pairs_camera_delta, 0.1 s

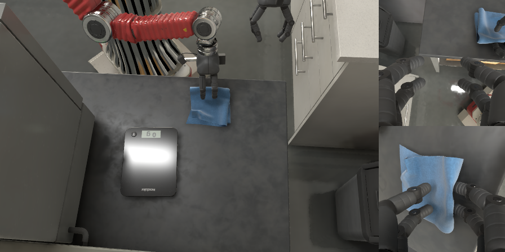R 61 -114 1116, 5 73 68, -1 -68 73, 28, tips 18 -22 146, 18 22 146, -18 22 147, -18 -22 146. L 244 -275 1038, 3 83 55, -100 0 5, 50, tips 18 33 147, 18 -33 147, -18 -33 147, -18 33 147. Camera 1040, -5 -35 -94

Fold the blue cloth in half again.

R: position x=-1 y=-1 z=-3 grip=-1 thumb thumb_x=+0 thumb_y=+0 thumb_z=+0 index index_x=+0 index_y=+0 index_z=+0 middle middle_x=+0 middle_y=+0 middle_z=+0 ring ring_x=+0 ring_y=+0 ring_z=+0 | L: grip=-1 thumb thumb_x=+0 thumb_y=+0 thumb_z=-1 index index_x=+0 index_y=+0 index_z=+0 middle middle_x=+0 middle_y=+0 middle_z=-1 ring ring_x=+0 ring_y=+1 ring_z=+0
